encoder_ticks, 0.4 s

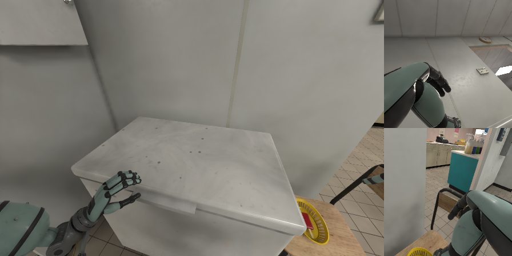R joints 108 79 -110 120 -138 77 -61, 548 -449 954, 43 10 -90, 44 -89 10, 42, tips 15 7 124, 15 86 125, 6 43 74, -10 40 66. L joints 85 87 -148 123 60 77 -13, 355 270 905, 76 -63 -19, -15 11 -98, 52, tips 15 -14 124, 21 -80 125, 4 -80 125, -12 -81 122. Torso joints 330. Camera 134 24 1298, 83 23 -52, 26 -97 0
3276,2945,791,3409,478,2928,1359,42,15,7,124,15,86,125,6,43,74,-10,40,66,3015,3033,361,3450,2731,2924,1897,52,15,-14,124,21,-80,125,4,-80,125,-12,-81,122,330

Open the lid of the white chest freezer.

3169,2894,713,3350,353,2877,1586,42,15,8,124,15,85,125,6,43,75,-10,40,66,2713,2784,460,3236,2726,3265,1792,51,15,-14,124,21,-81,125,4,-80,126,-12,-81,122,332
